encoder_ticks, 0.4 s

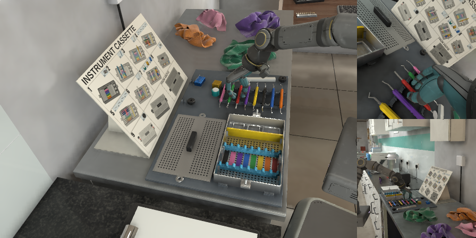R joints 119 -28 110 107 53 44 -51, 507 60 34, -13 -4 -99, 94 31 -14, 17, tips 12 24 104, 18 54 105, 4 53 105. Torso joints 480. Base. Camera 189 779 642, 48 -57 -67, -82 -56 -11
3396,1733,3305,3268,2655,2550,1464,17,12,24,104,18,54,105,4,53,105,480,0,0,2048

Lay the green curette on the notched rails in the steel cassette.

3409,1725,3320,3270,2668,2542,1453,11,12,29,104,18,51,105,4,50,105,480,0,0,2048
